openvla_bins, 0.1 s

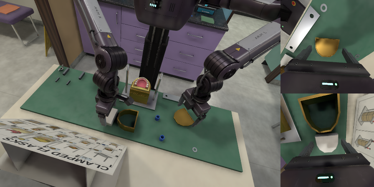R -136 86 635, -12 62 77, -28 73 -63, 95. L 214 92 670, -12 62 77, 40 75 -54, 105. Base. Camera 1466, 12 -62 -77

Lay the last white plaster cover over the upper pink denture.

128 130 130 128 128 128 219 128 128 128 128 128 128 243 128 128 128
